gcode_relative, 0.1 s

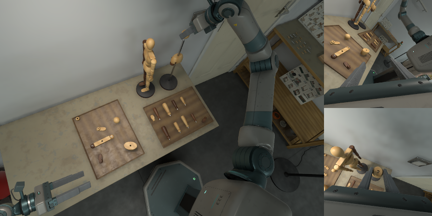R 568 -596 463, 45 -12 -89, -27 -96 0, 38. L 579 164 235, -49 -78 -39, -65 2 76, 94. Base. Camera 415 5 1028, 8 -37 -93, -84 -53 14

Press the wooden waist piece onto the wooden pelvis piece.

T1 G91 G1 X-0.6 Y-0.7 Z-2.0 A-0.3 B-0.4 C0.0 S28.2
